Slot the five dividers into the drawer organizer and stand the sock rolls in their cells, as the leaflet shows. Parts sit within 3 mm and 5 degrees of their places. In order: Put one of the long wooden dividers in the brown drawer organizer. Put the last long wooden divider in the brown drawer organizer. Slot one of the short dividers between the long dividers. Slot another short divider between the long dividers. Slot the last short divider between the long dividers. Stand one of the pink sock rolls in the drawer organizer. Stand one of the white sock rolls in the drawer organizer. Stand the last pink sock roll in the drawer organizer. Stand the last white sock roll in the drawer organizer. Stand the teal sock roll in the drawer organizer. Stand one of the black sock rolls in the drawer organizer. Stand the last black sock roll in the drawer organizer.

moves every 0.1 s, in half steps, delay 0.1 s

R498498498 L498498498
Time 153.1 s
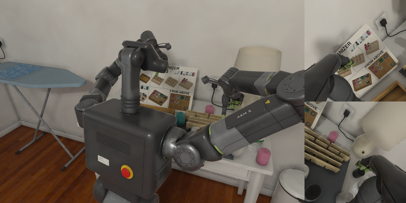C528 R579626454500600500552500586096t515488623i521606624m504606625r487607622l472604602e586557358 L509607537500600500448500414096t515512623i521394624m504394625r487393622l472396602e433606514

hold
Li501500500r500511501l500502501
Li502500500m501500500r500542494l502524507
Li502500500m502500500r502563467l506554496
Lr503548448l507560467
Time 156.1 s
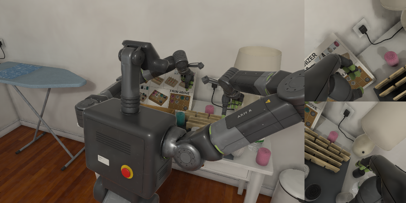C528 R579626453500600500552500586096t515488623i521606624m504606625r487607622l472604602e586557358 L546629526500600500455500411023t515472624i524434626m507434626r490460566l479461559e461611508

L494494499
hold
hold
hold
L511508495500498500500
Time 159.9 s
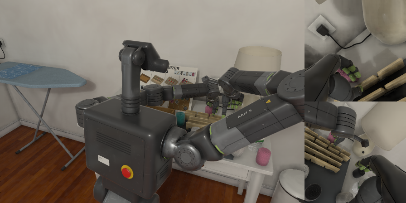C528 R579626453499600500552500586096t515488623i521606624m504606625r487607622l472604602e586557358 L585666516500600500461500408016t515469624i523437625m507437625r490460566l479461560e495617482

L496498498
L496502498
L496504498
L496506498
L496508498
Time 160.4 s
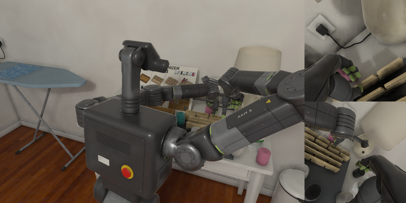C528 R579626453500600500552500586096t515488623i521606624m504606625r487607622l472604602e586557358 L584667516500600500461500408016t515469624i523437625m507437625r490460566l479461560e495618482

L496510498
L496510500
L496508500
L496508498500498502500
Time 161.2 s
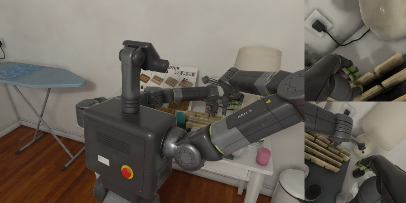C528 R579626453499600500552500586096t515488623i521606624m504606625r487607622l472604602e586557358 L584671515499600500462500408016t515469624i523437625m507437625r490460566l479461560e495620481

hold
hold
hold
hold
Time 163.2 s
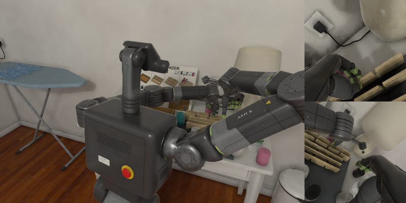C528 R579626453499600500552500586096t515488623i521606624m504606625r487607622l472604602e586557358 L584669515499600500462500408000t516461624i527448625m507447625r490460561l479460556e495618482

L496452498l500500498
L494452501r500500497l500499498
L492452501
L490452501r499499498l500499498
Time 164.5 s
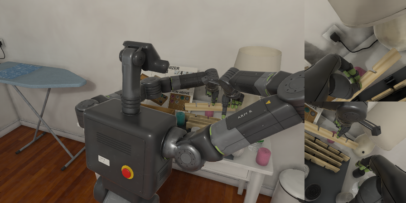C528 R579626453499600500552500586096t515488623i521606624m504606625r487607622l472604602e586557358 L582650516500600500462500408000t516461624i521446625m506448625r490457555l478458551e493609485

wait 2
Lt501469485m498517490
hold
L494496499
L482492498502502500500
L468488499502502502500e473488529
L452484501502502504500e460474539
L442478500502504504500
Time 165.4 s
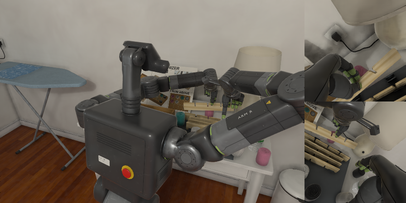C528 R579626453499600500552500586096t515488623i521606624m504606625r487607622l472604602e586557358 L579649516499600501461500408000t515461624i521446625m506448625r490457555l478458551e490608489

L436480499503504506500
L434482501503504506500t500469484e448486540
L436486501503504506500
L436490503503504506500
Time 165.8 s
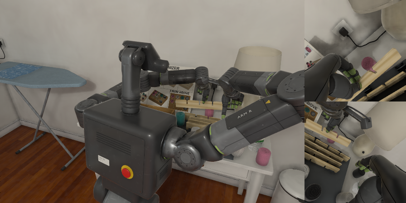C528 R579626454499600500552500586096t515488623i521606624m504606625r487607622l472604602e586557358 L566646516496600503458501409000t515461624i521446625m506448625r490457555l478458551e478604498

L436494503502504504500
L434496505502504504500
L434498505
L434498507e446496524
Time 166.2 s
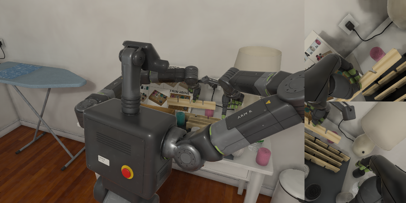C528 R579626453499600500552500586096t515488623i521606624m504606625r487607622l472604602e586557358 L553645517493600506456503410000t515461624i521446625m506448625r490457555l478458551e467603505

L434498507500502502500t500469485i499514494m498518489
L434498507500502504500
L434496507
L434496507500502502500
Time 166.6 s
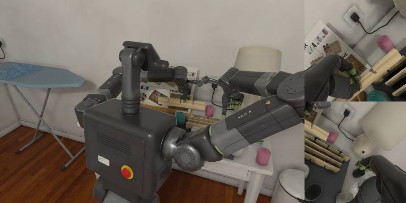C528 R579626453499600500552500586096t515488623i521606624m504606625r487607622l472604602e586558358 L539645519492599507454502411000t515461624i522447625m506448625r490457555l478458551e454603510

L435496509502502502500t499469485i499512495
L435496509502502504500e441494508
L435496509
L434498507i497510495
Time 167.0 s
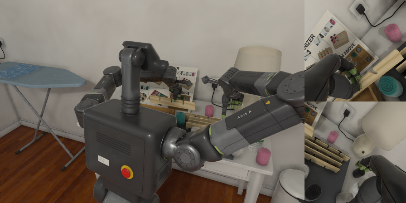C528 R579626454499600500552500586096t515488623i521606624m504606625r487607622l472604602e586558358 L526645520490599508453503412000t515461624i524447625m507448625r490457555l478458551e441603513

L434502507500500502500
L437502509
L439506509
L437508509
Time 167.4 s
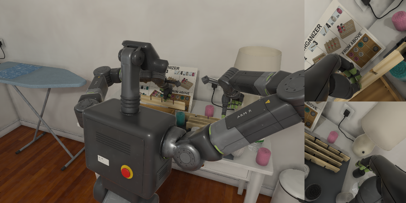C528 R579626454499600500552500586096t515488623i521606624m504606625r487607622l472604602e586557358 L512645522490599509453503412000t514461624i524447625m507448625r490457555l478458551e428604514

L437510509
L437512509
L443514508
L451512507
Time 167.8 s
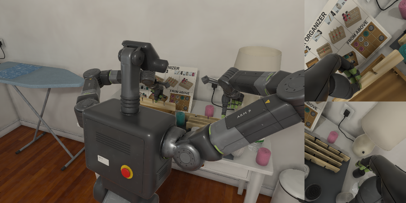C528 R579626454499600500552500586096t515488623i521606624m504606625r487607622l472604602e586557358 L499648524490599509453503412000t514461624i524447624m507448625r490457555l478458551e414607512

L462510504
L474506501
Lt500469485i497511496m498519488
hold
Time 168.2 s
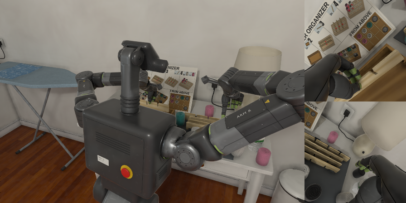C528 R579626454500600500552500586096t515488623i521606624m504606625r487607622l472604602e586557358 L491650526490599509453503412000t514461624i524447624m507448625r490457555l478458551e405609510

hold
Li498513494
hold
hold
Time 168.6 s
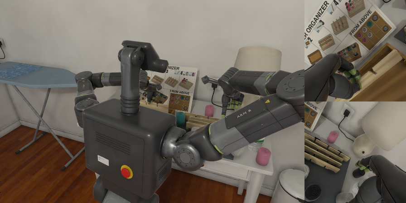C528 R579626454500600500552500586096t515488623i521606624m504606625r487607622l472604602e586557358 L491650526489599509453503412000t514461624i523446625m506448625r490457555l478458551e405609510

Lt501469485i497510496
hold
hold
L502500498i498512495
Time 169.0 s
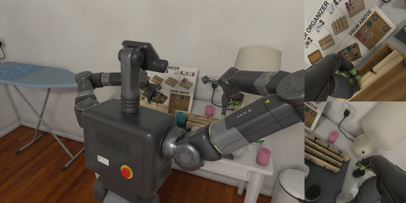C528 R579626454500600500552500586096t515488623i521606624m504606625r487607622l472604602e586557358 L490650526489599509453503412000t514461624i523446625m506448625r490457555l478458551e405609510

L502502498
L502506500500498500500
L500510500500496500500
L500512500502494500500
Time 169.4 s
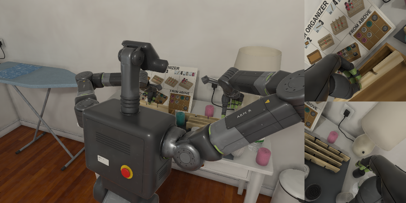C528 R579626454500600500552500586096t515488623i521606624m504606625r487607622l472604602e586557358 L491651526489599508453502412000t514461624i524447625m506448625r490457555l478458551e406609510

L500510500
L502508498500496500500
L502506500500496500500
L500506500
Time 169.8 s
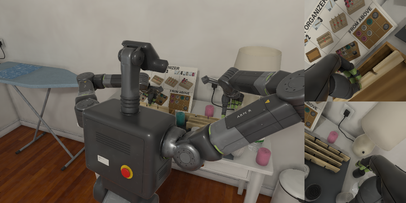C528 R579626454500600500552500586096t515488623i521606624m504606625r487607622l472604602e586557358 L491654526489599508456503410000t514461624i524447625m506448625r490457555l478458551e407610511

L500504500
hold
hold
hold
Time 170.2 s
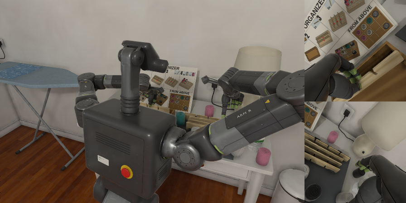C528 R579626454500600500552500586096t515488623i521606624m504606625r487607622l472604602e586557358 L492655526489599509457503410000t514461624i524447625m506448625r490457555l478458551e408611511

L498498498500498498500
L496502498
L494504501502498498500m498519487
L494504501
L498504500
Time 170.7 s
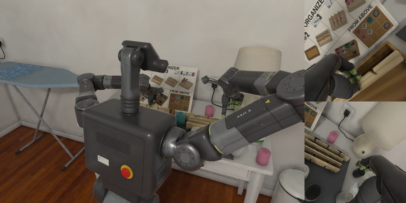C528 R579626454500600500552500586096t515488623i521606624m504606625r487607622l472604602e586557358 L491656526490599509458504409000t514461624i524447625m506448625r490457555l478458551e407612511

L500504498
L500506498
L498506498
L498506498
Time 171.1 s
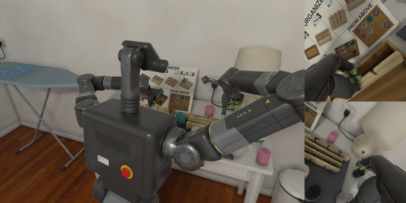C528 R579626454500600500552500586096t515488623i521606624m504606625r487607622l472604602e586557358 L491657526490599509459504409000t514461624i524447625m507448625r490457555l478458551e407612511

L498506500
L498506500
hold
hold
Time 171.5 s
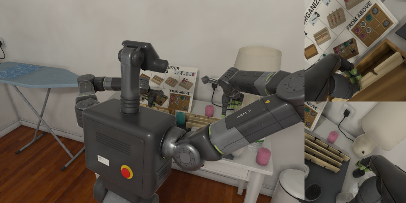C528 R579626454500600500552500586096t515488623i521606624m504606625r487607622l472604602e586557358 L491659527490599509459504409000t514461624i524447625m507448625r490457555l478458551e407613511

L500496498
hold
L500496498t502469485m497519487
L500494498498500498500
L500492498
L500490498498500496500
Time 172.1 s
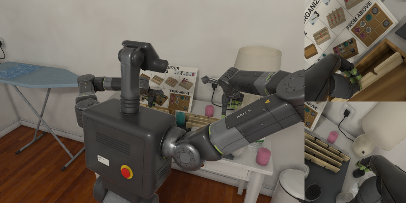C528 R579626454500600500552500586096t515488623i521606624m504606625r487607622l472604602e586557358 L491659526490599508459503409000t514461624i524447625m507448624r490457555l478458551e407613510

L500490498498500496500
L500488498498500496500
L500488498498500496500
L502490498498500496500
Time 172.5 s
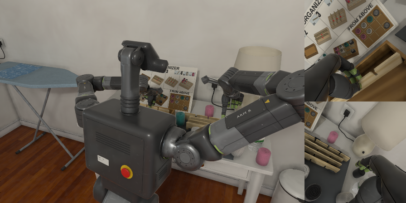C528 R579626454500600500552500586096t515488623i521606624m504606625r487607622l472604602e586557358 L491657526493600506459503409000t514461624i524447625m507448624r490457555l478458551e406613510

L502492496498500496500
L500494496
L500494498500500498500
L500496498
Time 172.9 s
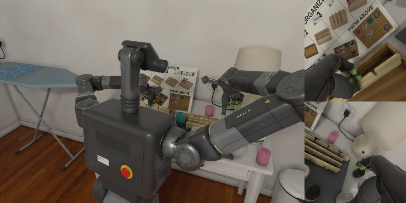C528 R579626454500600500552500586096t515488623i521606624m504606625r487607622l472604602e586557358 L491656526494600505459502409000t514461624i524447625m507448624r490457555l478458551e405612510

hold
hold
L500492500
L500488500498502498500
L500486500t503469485i497512494
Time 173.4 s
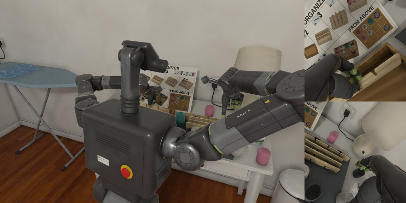C528 R579626454500600500552500586096t515488623i521606624m504606625r487607622l472604602e586557358 L491656526494600505459502409000t514461624i524447625m507448624r490457555l478458551e405612510

L498488500498502498500
L498490500
L498494500500502496500
L498498500
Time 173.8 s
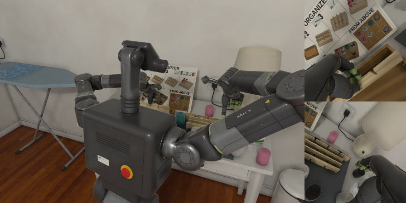C528 R579626454500600500552500586096t515488623i521606624m504606625r487607622l472604602e586557358 L491654526495600504457501409000t515461624i525447625m507448624r490457555l478458551e404612510

L498502500498500496500
L500504498498500496500
L500504498500500496500
L500506498500500496500
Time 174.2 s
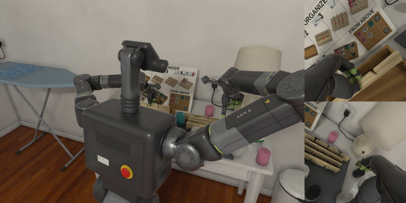C528 R579626454500600500552500586096t515488623i521606624m504606625r487607622l472604602e586557358 L491654526498600503457502410000t515461624i525447625m507448624r490457555l478458551e402612509

L500508498498500496500
hold
hold
hold
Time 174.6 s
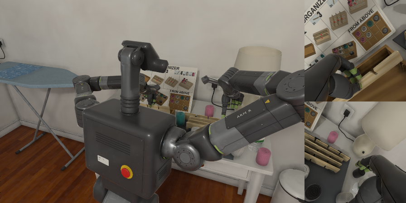C528 R579626454500600500552500586096t515488623i521606624m504606625r487607622l472604602e586557358 L492656526501600502457502410000t515461624i525447625m507448624r490457555l478458551e401613509

L500494498502500502500
L498490498502500504500
L498490496503500506500
L500492498501500506500
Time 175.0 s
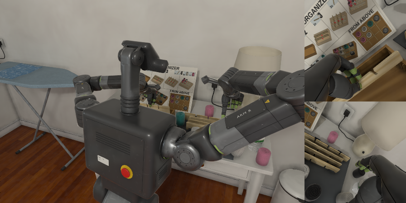C528 R579626454500600500552500586096t515488623i521606624m504606625r487607622l472604602e586557358 L491655526499600503457502410000t515461624i525447625m507448624r490457555l478458551e402613509

L500494498501500506500
L500498498503500506500e508490503
L498502498503500506500
L498504498502500504500
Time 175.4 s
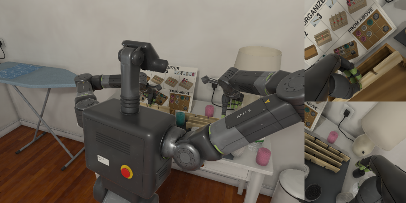C528 R579626454500600500552500586096t515488623i521606624m504606625r487607622l472604602e586557358 L491655526495600504457501410000t515461624i525447625m507448624r490457555l478458551e404612510

hold
L500500498
hold
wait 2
L498500498
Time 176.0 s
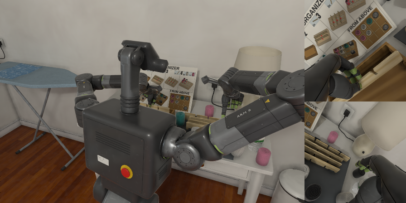C528 R579626454500600500552500586096t515488623i521606624m504606625r487607622l472604602e586557358 L491655526493600504457501410000t515461624i525447625m507448624r490457555l478458551e405612510

L498504500
L498506500
L500506500
L500506498
